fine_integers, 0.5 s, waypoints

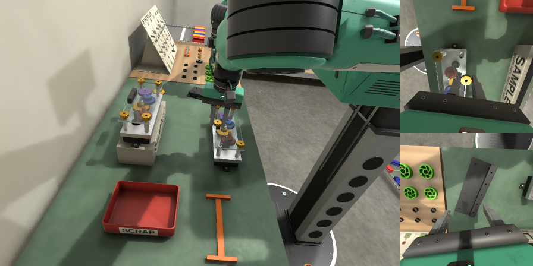R 431 -366 156, 0 0 -100, -21 98 0, 80. L 433 71 140, 1 0 -100, 99 -14 1, 25. Base. Camera 519 657 552, -5 -79 -62, -99 -2 10
43112,-36645,15553,-3309,31210,57,7967,43253,7083,14013,23693,20545,55,2461,0,0,0

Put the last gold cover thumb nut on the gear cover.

43108,-36589,15578,-3308,31211,41,7967,41742,10798,13348,20441,23904,92,13,38,13,4
